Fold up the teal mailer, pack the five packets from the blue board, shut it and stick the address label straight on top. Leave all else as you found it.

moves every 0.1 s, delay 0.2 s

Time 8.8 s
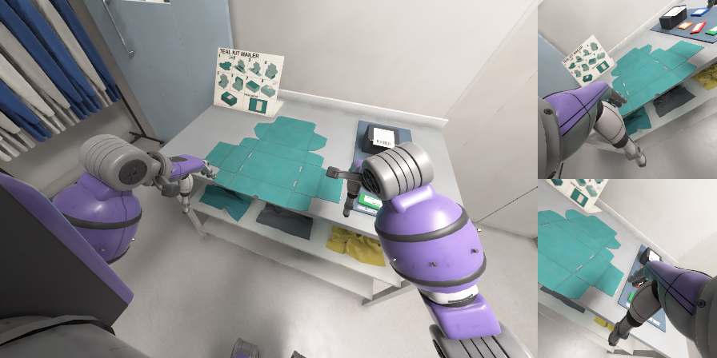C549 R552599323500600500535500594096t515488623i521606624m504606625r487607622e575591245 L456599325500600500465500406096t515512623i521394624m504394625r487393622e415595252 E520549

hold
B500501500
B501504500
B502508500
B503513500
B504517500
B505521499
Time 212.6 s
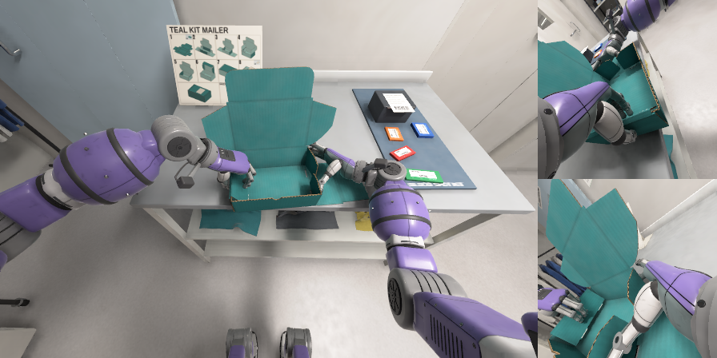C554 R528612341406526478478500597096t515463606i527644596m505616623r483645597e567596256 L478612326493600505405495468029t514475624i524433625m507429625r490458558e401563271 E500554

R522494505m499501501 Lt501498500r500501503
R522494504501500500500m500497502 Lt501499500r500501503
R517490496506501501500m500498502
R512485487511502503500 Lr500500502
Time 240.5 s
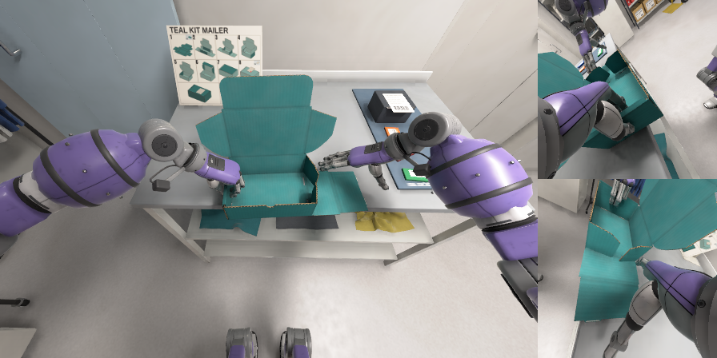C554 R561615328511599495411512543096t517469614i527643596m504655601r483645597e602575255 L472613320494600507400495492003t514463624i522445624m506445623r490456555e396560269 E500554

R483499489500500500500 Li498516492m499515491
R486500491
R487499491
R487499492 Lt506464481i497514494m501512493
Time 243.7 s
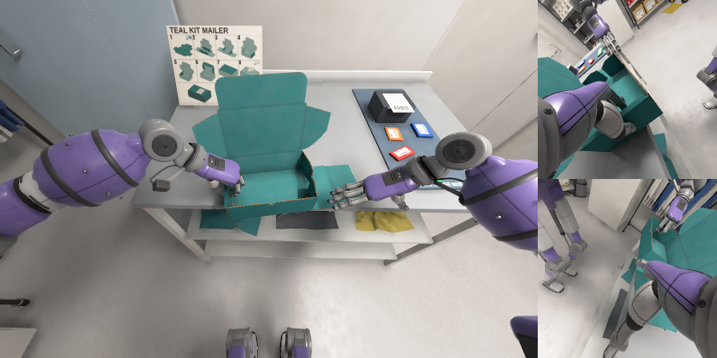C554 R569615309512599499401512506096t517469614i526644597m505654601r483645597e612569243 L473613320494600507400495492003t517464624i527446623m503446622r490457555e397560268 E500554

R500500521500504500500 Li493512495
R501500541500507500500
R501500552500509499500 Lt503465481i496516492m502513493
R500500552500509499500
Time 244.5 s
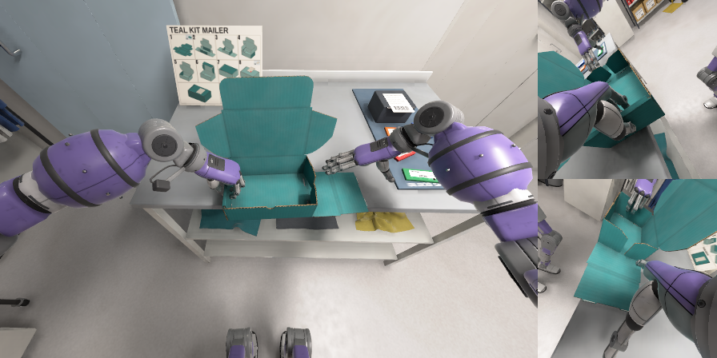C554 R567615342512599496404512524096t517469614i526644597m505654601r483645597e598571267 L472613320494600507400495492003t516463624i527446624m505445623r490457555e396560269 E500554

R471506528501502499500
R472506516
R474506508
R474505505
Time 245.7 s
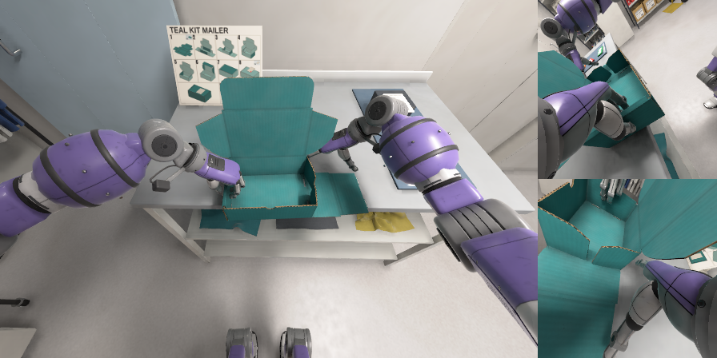C554 R549619348512599497405513530096t517469614i526644597m505654601r483645597e586575275 L472613320494600507400495492003t515463624i521445624m505445623r490456555e396560269 E500554

R505500487499501501500
R505500488499501501500i501502497
R503500493500501500500i503504494
Ri504504494 Li497517492
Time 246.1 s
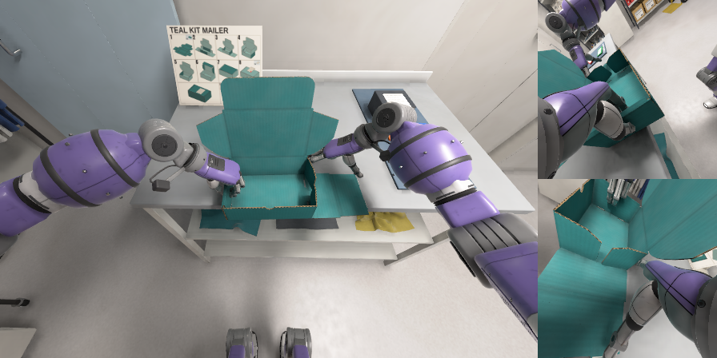C554 R551619342512599496406512532096t517469614i526644596m505654601r483645597e590576270 L472613320494600507400494492003t515463624i523446623m505445623r489456555e396560269 E500554

R500500500i504503495
Ri503499500
Ri502496504 Lt502472487i497513493m500510495
Ri500493509 L500498500499500498500t501490497i499504498m500504499
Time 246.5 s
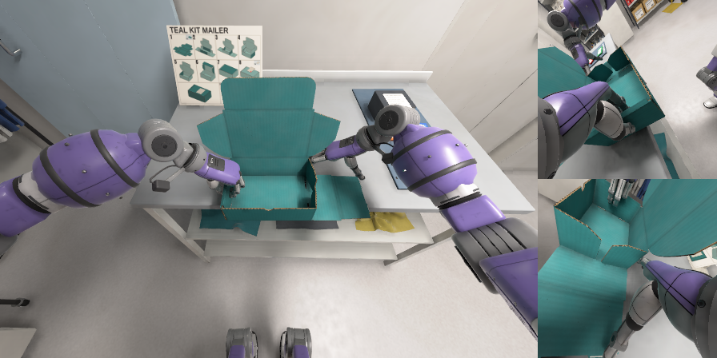C554 R551619341512599496406512533096t517469614i529647592m505654601r483645597e591576269 L472613320494600507400495492003t515463624i523446624m506445623r489456555e396560268 E500554

Ri498494508 L499495500500501496500t500501500i500499500m500499500
Ri496496506 L498490500500501496500t500501500i501499500
Ri498501500 L498486500500500497500t500501499i500498500m500498499
Ri500503497 L499480500t500501500i500498500m500498500
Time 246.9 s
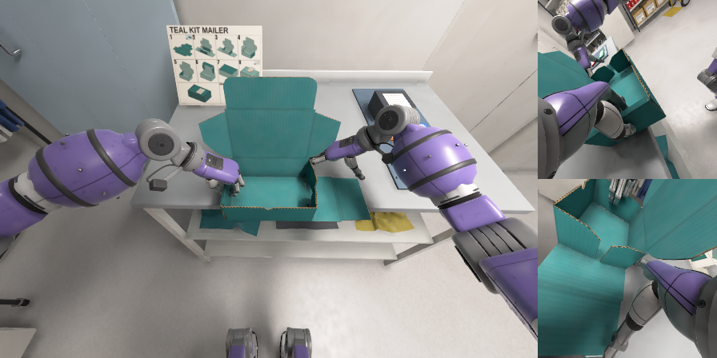C554 R551619341512599496406512532096t517469614i527640601m505654601r483645597e591576269 L472611320498600507400499493007t515466624i523444624m506443623r490457556e395560267 E500554

Ri501503496 L500476500t500505499i500494500m500494500r500501501
Ri501503496 L500473500t500510500i500487501m500487502r500501505
Ri500504495 L501475501t500510500i500486501r501503506
Ri500505494 L508482502499493500500t500507500i500488501m500494502r501502507
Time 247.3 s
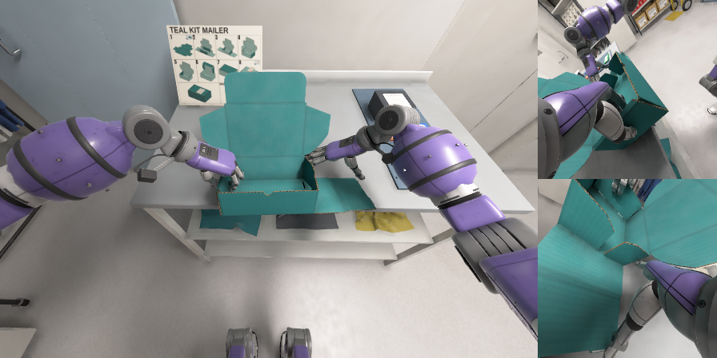C554 R551619341512599496406512532096t517469614i527641600m505654601r483645597e591576269 L472601320499600507400500493022t515473624i523436625m506436624r490458557e394556268 E500554

L515491503499486500500i500493500r500501505
Ri500501498 L519495503500483499500r500500504
Ri501501498 L520495503500483500500t500498500i500503500
Ri504503495 L520496503499483500500t500497500e510502511
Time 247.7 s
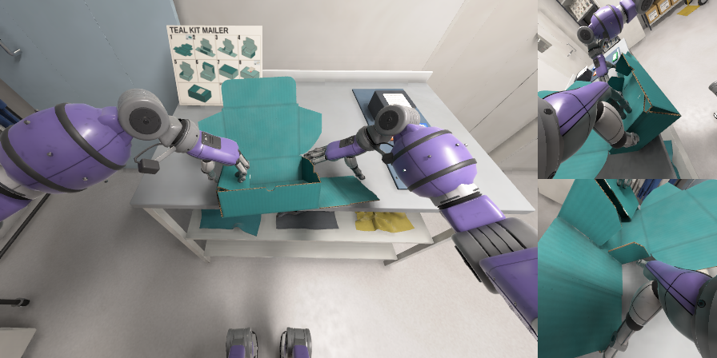C554 R552619342512599496406513533096t517469614i525644597m505654601r483645597e591576269 L477596321498600506403500476042t515483624i523423625m506430626r490460565e395556270 E500554

Ri507503495 L521496504500482500500t500497500i500504500
Ri510506492 L521496504500482499500t501494499i500499500m500501499
Rt503501501i512508489 L522496503500484499500t502478498i500504499m500506498r500500499
Rt505502501i512509487 L515497502500490499500t504459494i499511497m500513495r500500497
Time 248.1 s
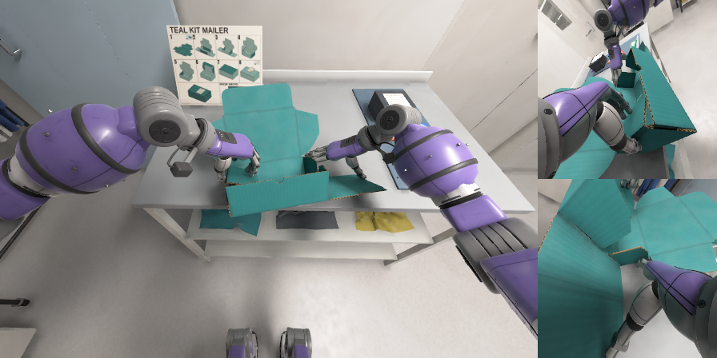C554 R553619342513599496407513533096t515469614i526640600m505654601r483645597e591576269 L485594322496600504414499449056t512500624i523427625m506431625r490460566e400558275 E500554

Rt508502501i513510486 L509499502t507443487i498519495m500518493
Rt511502501 Lt509442485r500500497
Rt505501501i513510486 Lr500500497
Lt510445486m500501500
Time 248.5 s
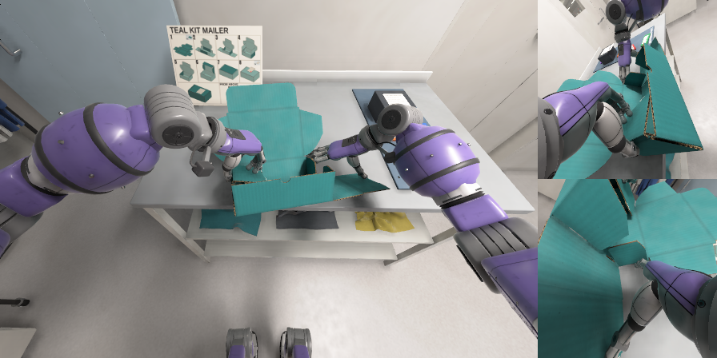C554 R554619342513599496407514534096t517470614i526639601m505654601r483645597e592576269 L487593323496600504417498444038t508496624i522437623m506448619r490460563e403558277 E500554

Lt510448487i500508498m500498501r500500497
Lt509455490i500504499m500496502
Lt509459492i500502499m500495502r500499497
L507503500t508467496i501498501m500492504r500499497
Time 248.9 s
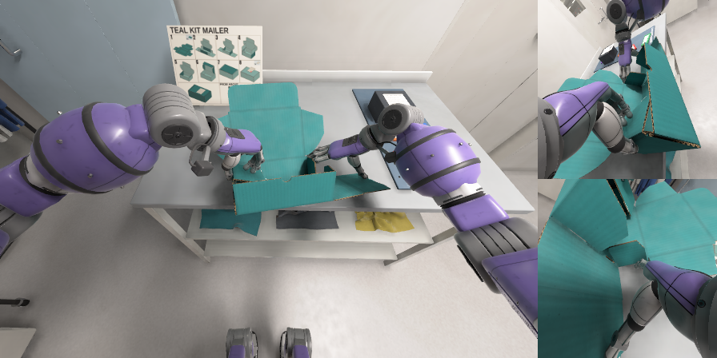C554 R554619342513599496407513535096t516469614i526638602m505654601r483645597e592576269 L487592323496600504418499443036t508494624i522438623m506447619r490459559e402558277 E500554

L505503500t507476499i501494502m500491504
L503503500t507479499i501493502m500492503r499499498
L501502500t506480499i501493501m500494501
L499501500t505474498i500498500m500499500r500499500
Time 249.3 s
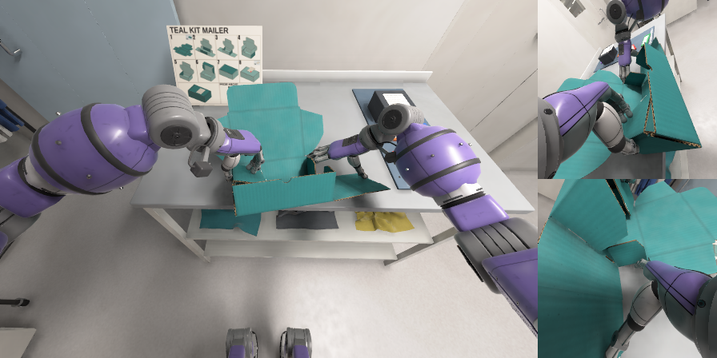C554 R553619342512599496407513535096t516469614i527638601m505654601r483645597e591576269 L486593322496600504417499444046t511496624i523432624m506437624r490458556e401558276 E500554

L498501500t505464495i500505499m500506498r500500501
L498500500t507451489i499513497m500512495
L499500500t507448485i499516495m499513494r500500501
L500501500t507450485i499516495r500499500
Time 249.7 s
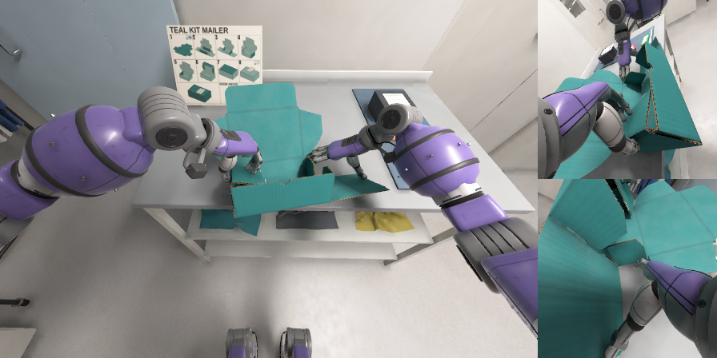C554 R553619342513599496407514535096t517470614i528639601m505654601r483645597e591576269 L484593322496600504417499444035t512488624i523433624m506444620r490458556e400558275 E500554

Lt506458488i499511497m500502500
Lt505467492i500508498m501496503r500499499
Lt504475495i500503499m501492504
Lt503481497i501500500m500492504
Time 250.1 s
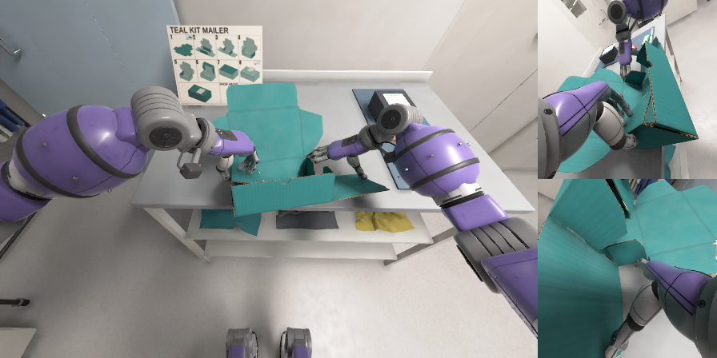C554 R553619342513599496407514535096t517470614i528639601m505654601r483645597e591576269 L483592322497600504417500444029t513485624i523435624m506448619r490457556e399557274 E500554

L503502501t503486498i500497501m500492503
L501502500t502488499i501496501m500494502
L498501500t501489499i501495501m500495501r500501501
L496501500t501486499i501498501m500498501r500501502
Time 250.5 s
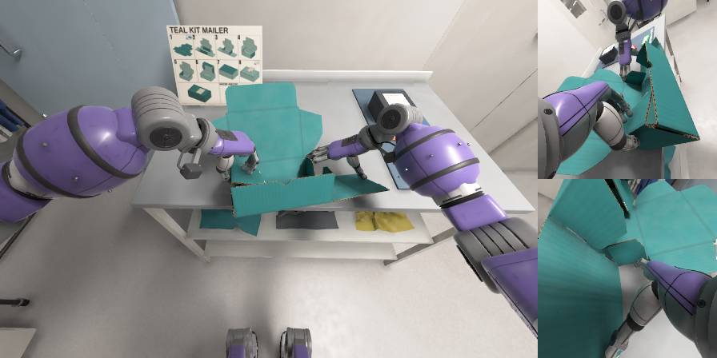C554 R553619342513599495407514535096t518470615i529640600m505654601r483645597e591576269 L483593322497600504417500444038t514488624i523433624m506438623r490456556e399557274 E500554

L497502498t502480498i500502500m500502500
R496498497t496500500i493500501 L500504495t503472496i499507499m500506498
R496496496t494501500i489498503 L502505493t504466493i499510498m500509497
R497496496t497501500i487496504 L502505492t503468493m500506497r500500499
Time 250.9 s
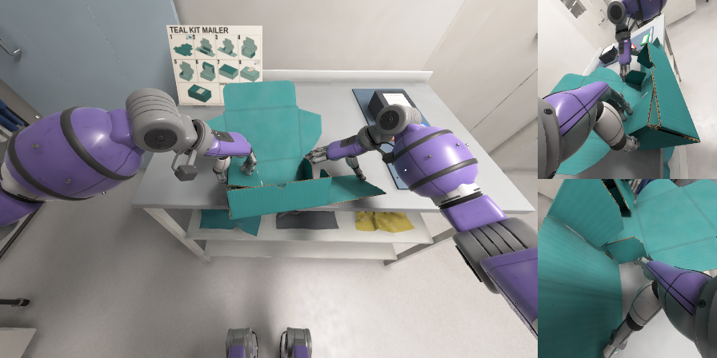C554 R552619341513599495407514534096t519470615i529642598m505654601r483645597e591576269 L482593320497600504417500444038t514487625i523430625m506438623r490457558e397557272 E500554

R498498497t503501500i495500500 L502506492t502476494m500504499
R498498498i505505495 L502506493t501486497i499508498m500499501r500499498
R498498498t504499500i513509490 L501506494t500494499i500505499m500496503
R498498498t504498500i514512487 L501506495t500496499i500504499m500495502
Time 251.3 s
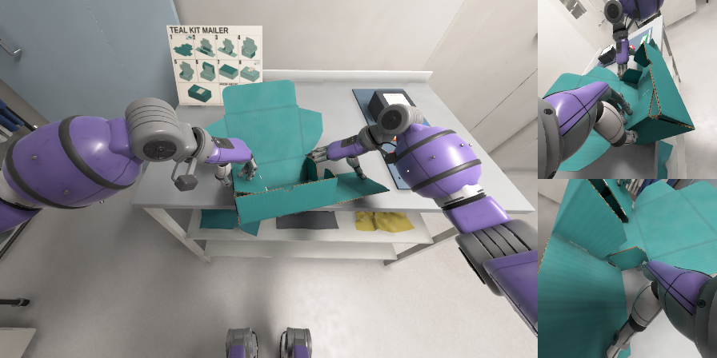C554 R552618340512599496407513533096t518471615i517637603m505654601r483645597e592576268 L482595317497600504417500444025t515477624i523431625m506444622r490457556e397558270 E500554

R498498497t499498499i514511487 L501505495i500502500m500495502
R497498497i514510486 L501505495t501494499i500499500r500501502
R497497497i514505491 L502505495t501493500i500497501m500497501r500502503
R497497497i513503494 L502505495t501493500r500502504
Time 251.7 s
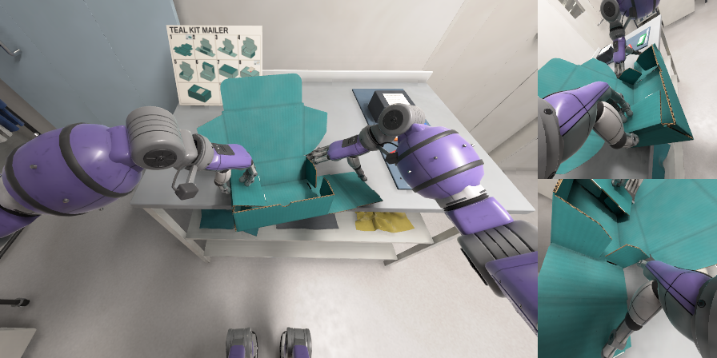C554 R553618340512599496407513534096t519469614i525645596m505654601r483645597e592576268 L482597315497600504417500444032t514483624i523434624m506438624r490457556e396559269 E500554

R497497497i512503493 L502505496r500501504
R497498496i508504493 L501506496t501489499
R498498497i503504493 L501505496t501487499i500501500m500501500r500500501
R498498497i497505493 L501505495t501485498r500500499
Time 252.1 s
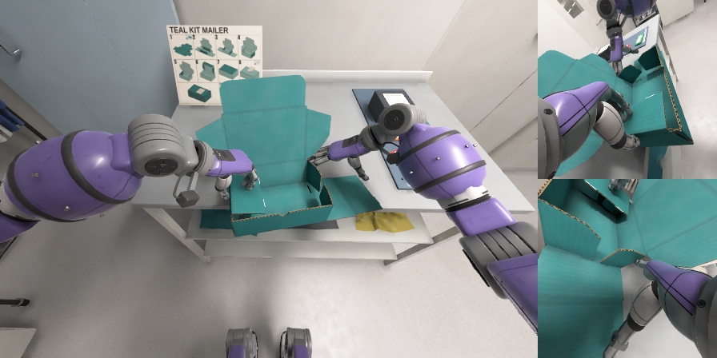C554 R552617339513599496407513534096t518469614i532644597m505654601r483645597e593576267 L482598313497600504417500444038t514487625i523431625m506437625r490459561e396560268 E500554

R498497497i492505493 L501506495t502484498i500503499m500502499r500499498
R498498497i490505493 L501506496t501489498i500502499r500499497
R500499498i495504494 L500506496t500501501i501497501m500492501r500501505
R500499498i502501499 L500507495i501495501r500502507
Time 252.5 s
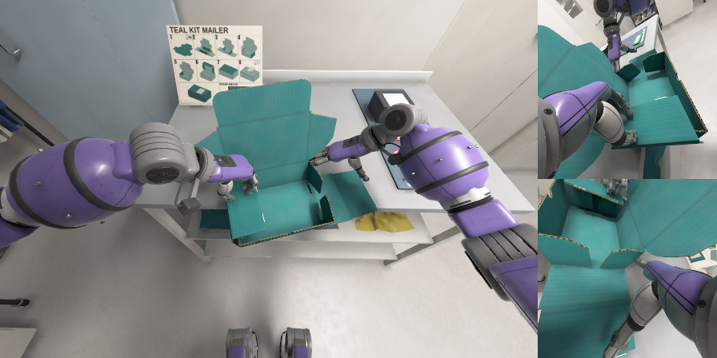C554 R552616338512599496406513533096t518469614i524646593m505654601r483645597e593576267 L483600311497600504417500444021t515472623i523434624m506438624r490458559e396561267 E500554

R500499498i505499502 L499507495i501495501m500490502
R500499498 L499509495m501492502
R500499498i501498502 L499510496m501492503
Ri500498502 L499511496t500504500m501491503
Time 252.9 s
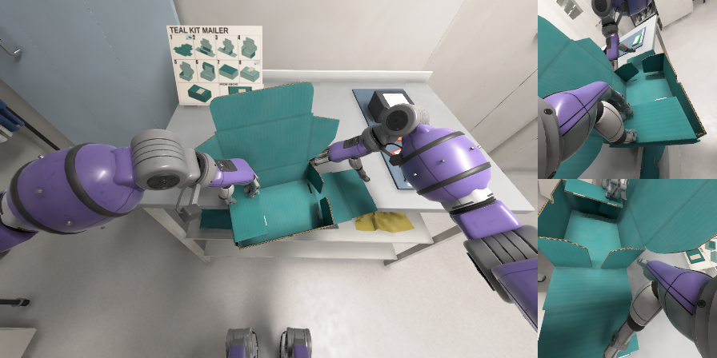C554 R552615337512599496406512532096t518469614i527646594m505654601r483645597e594576266 L484601309498600505417501444027t515474624i524429625m506434623r490460566e395562266 E500554

R500500499i500497503 L498513497i500501500m500490504
R500499499 L497513497
R500499499i500499501 L496514497t498505501m500490504
R500499499 L496516498m500489505
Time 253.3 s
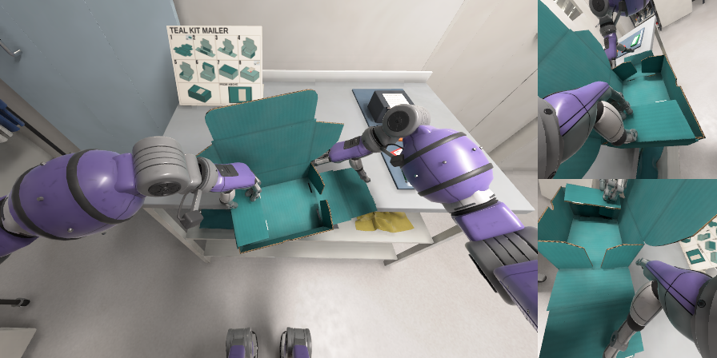C554 R552615336512599496406512532096t518469614i527643597m505654601r483645597e594576266 L484602308498600506417501445028t516474624i524429625m506433623r490460566e395563266 E500554

R500500499 L496515499t498505501
Lt498505501m500487507
L495514502t497505501m500486507
Lt497505501m500484507
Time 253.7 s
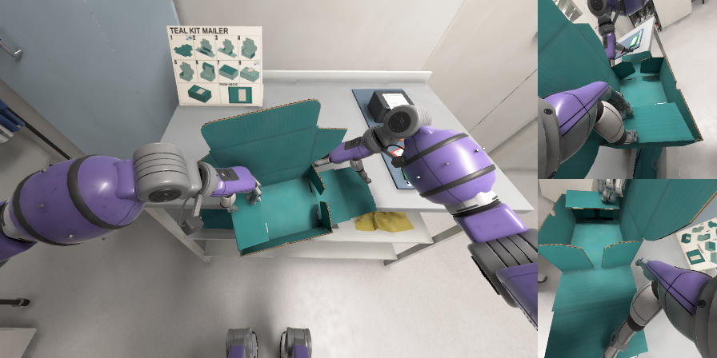C554 R552615335512599496406512532096t518469614i527643597m505654601r483645597e595576265 L484603306499600506417502445028t516475624i524430625m506434622r490460566e395563265 E500554

Lm500483508
Lm500482508
Lt496505501m500480508
R499501504
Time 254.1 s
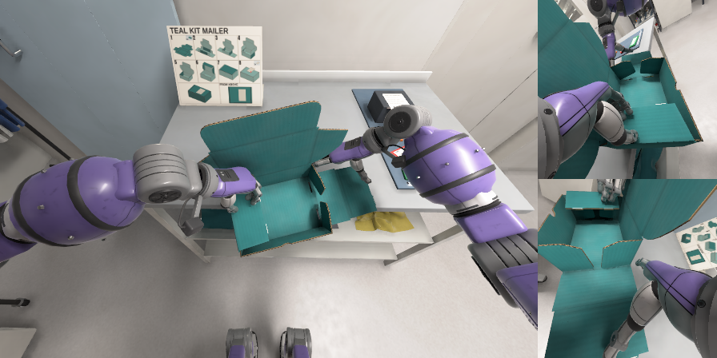C554 R552615336512599496406512532096t518469614i527643597m505654601r483645597e595576265 L485603306499600506417502445029t516476624i524430625m506434623r490460566e395563265 E500554

hold
Lt496506500m500480507
hold
Lt496506500m499480507
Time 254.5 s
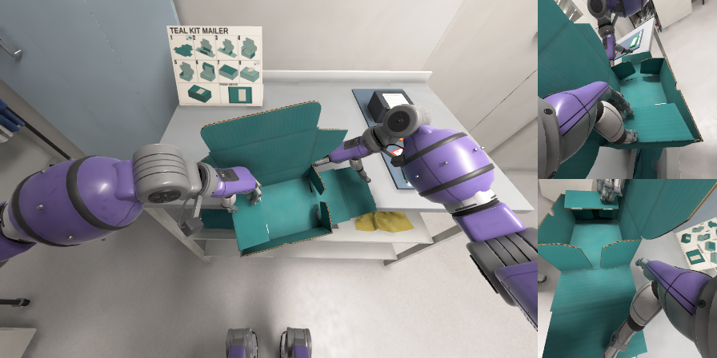C554 R552615336512599496406512532096t518469614i527643597m505654601r483645597e595576266 L485603306499600506417503445029t516476625i524430625m506434623r490460566e395563265 E500554

Lm499479507
hold
L494514504
R499503506500500501500 L495513506493500502500
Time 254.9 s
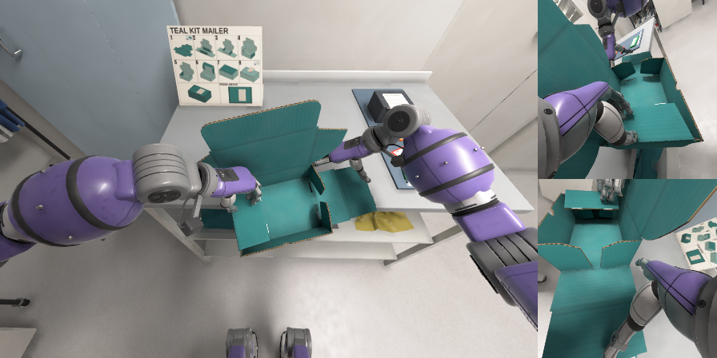C554 R552615336512599496406512532096t518469614i527643597m505654601r483645597e595576266 L485603306499600507417503445030t515476624i524430625m506433624r490460566e395563265 E500554

R497506509500500502500 L495511509489500502500m500479506
R496507510500500502500 L496511511488499502500
R497508510501500502500 L496511510488499503500m501479506
R497508509501500502500 L496511510488500502500m501479506
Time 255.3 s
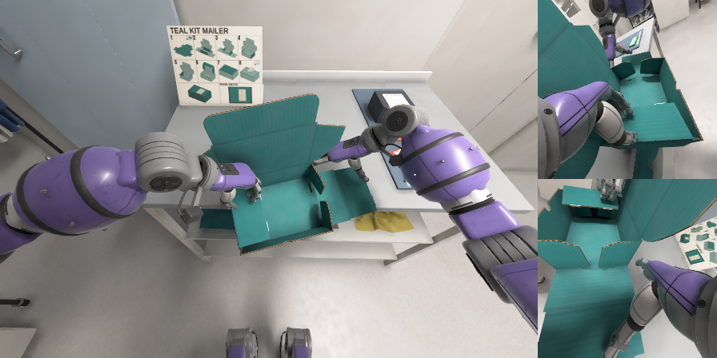C554 R551617339509600497406510532096t518469614i527643597m505654601r483645597e593577267 L485602309498600496417496445031t514477624i524430625m506432624r490460566e396562268 E500554

R497508508501499502500 L496511509488500502500m501479506
R497508508 L497511509487500502500t498504501
R497509508501500502500 L497510508487500502500m500479506
R497509507501500502500 L498510507488500501500e508498510
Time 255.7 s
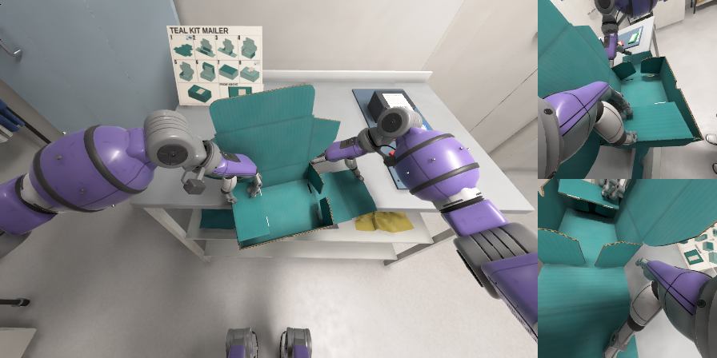C554 R550620341507600498405507532096t518469614i527643597m505654601r483645597e591577269 L484601312498598483417488445031t514477624i524430625m506431624r490460566e400561273 E500554

R497509506501500502500 L498511507488500501500
R497509505501500502500 L499511506487501502500t501499500m501481505
R498509504500500502500 L499510506487501502500t502497499m501482505
R499506503 Lt502496499
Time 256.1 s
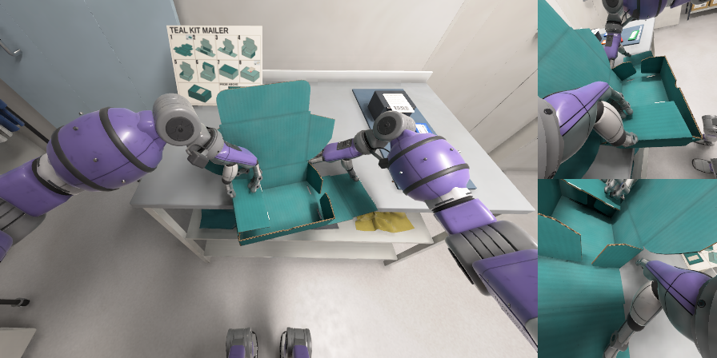C554 R549624344504600499405504532096t518469614i527643597m505654601r483645597e589578269 L485601315498595469417481448036t513480625i524430625m507429625r490460566e404559278 E500554

L498510502
Rt498503502
Rt502502501 Lm499479505
Rt505502501 Lm498479505
L497508500
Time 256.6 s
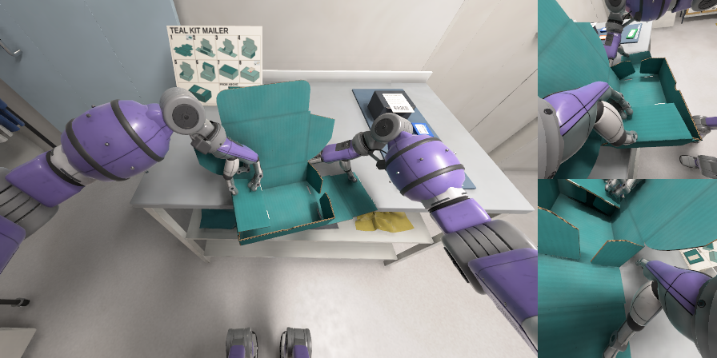C554 R548625344503600499405504532096t519469613i527643597m505654601r483645597e588579270 L485601316497593463417477449031t515476624i524430625m507431625r490460566e406560280 E500554

Rt505500501 L496507501
R500502502500501501500t505500501 L496507504498501501500m498479505
R500502502500503501500 L496507508498503501500
R500502502500504501500t500503501 L496508510499503502500m497482503
R501503501500504500500t497504501 L495508511499503502500m497484503
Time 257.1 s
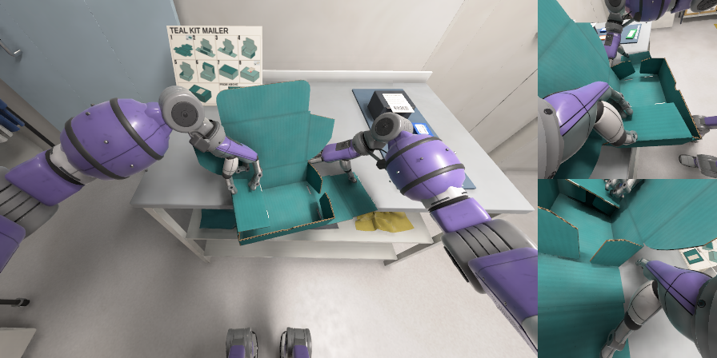C554 R549624345503600499406503533096t523469614i527643597m505654601r483645597e588579270 L484600317497593462416477452033t515476624i524430625m507426627r490460566e406559280 E500554

R501502501501503500500t498504501 L495508509499503502500m497487502
R501502502501503501500t504501501 L496508509499503502500m497489502
R501502503500504501500t507498500 L496508510499504502500m497492502
R501502502500504501500t505498500 L496508510498504501500m498493502
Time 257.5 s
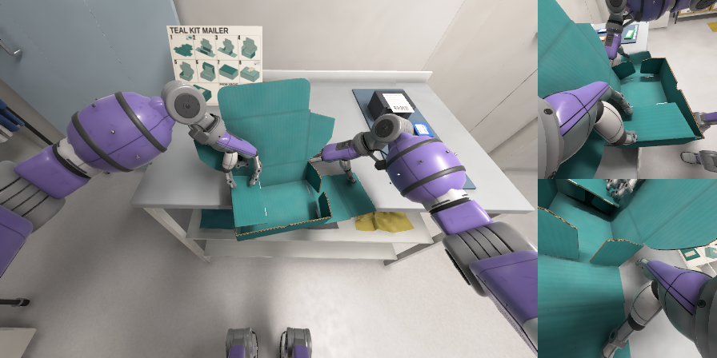C554 R549624345503600499407503538096t522470614i527643597m505654601r483645597e588579269 L483600321495593463414477455035t515476624i524430625m506423627r490460566e408559282 E500554

R501502501500504501500t496501501 L496508510498503501500m498494502
R501503501500503500500t490504501 L496508509499503502500m498495502
R502503502500503500500 L496507510499503502500m499496502
R502502502500503501500t495503501 L496507509499503502500m499497501
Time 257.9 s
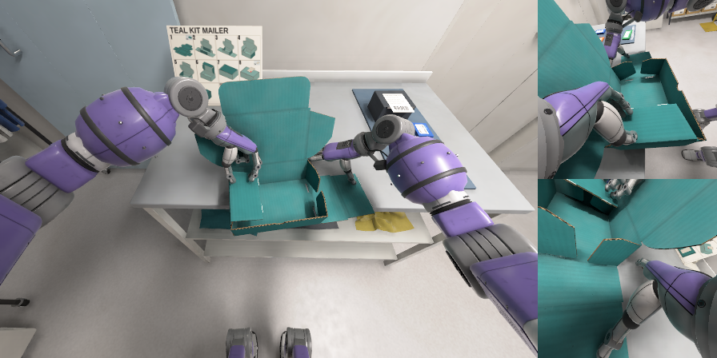C554 R549624346503600499409504542096t523469614i527643597m505654601r483645597e588579268 L483600325493593463411477460034t515476624i524430625m506424627r490460566e411558285 E500554

Rt504499500 Lm499498501
Rt508497499 Lm499498501
Rt506498499 L497506501m499499501
Rt499501500 Lm499500501
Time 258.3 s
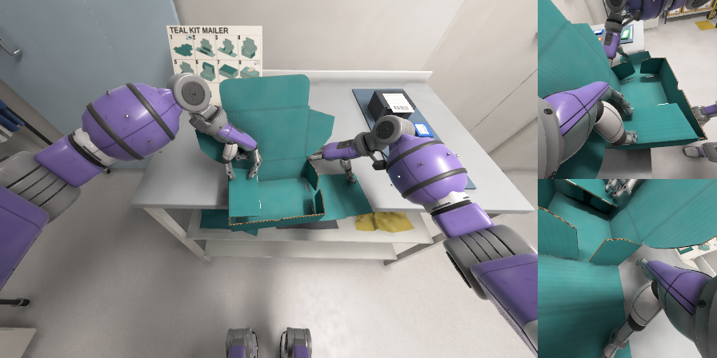C554 R549624346503600498411503545096t522469614i527643597m505654601r483645597e588579268 L482601327492593463410477463034t515476624i524430625m506426626r490460566e412558286 E500554

R500502501500501500500t496502501 L497506501m499500501
R501502501501502500500t499501501 L497505504502501502500m499500501
R501501501501503501500t502500501 L496505507505503502500m499500501
R502501501500503501500t501500501 L497504509506504502500m499500501
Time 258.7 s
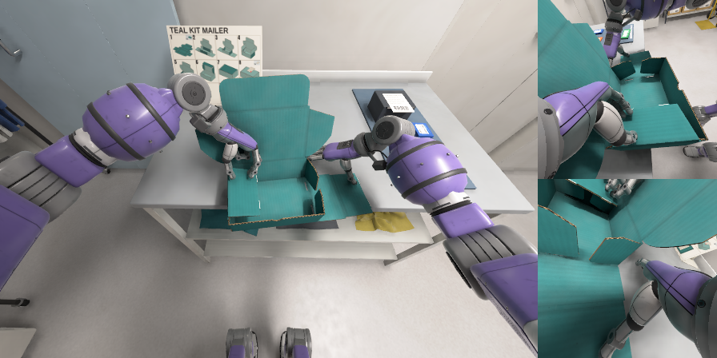C554 R549625346503600499411504546096t523469613i527643597m505654601r483645597e588580268 L482601328491593465410477463032t515476624i524430625m506428626r490460566e413558286 E500554

R502502501500503500500t496502501 L497503509506503502500
R502503501500504500500t491503501 L498503509507503501500
R502503501501504501500 L498503509507503501500
R503502501501503501500t499501501 L498502509507504501500
